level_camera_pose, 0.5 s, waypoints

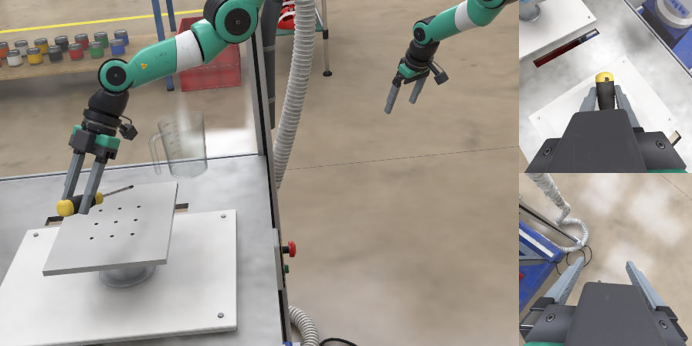R 310 755 1653, -22 92 33, 83 0 55, 80. L -396 609 1024, -39 81 -43, -86 -15 49, 33. Base. Camera 1609, -5 49 87, 100 10 0
R578689663478592533583500555080 L401652506461581457414485549033 B500500500

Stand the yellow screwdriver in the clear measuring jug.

L390637544427547450436480574000
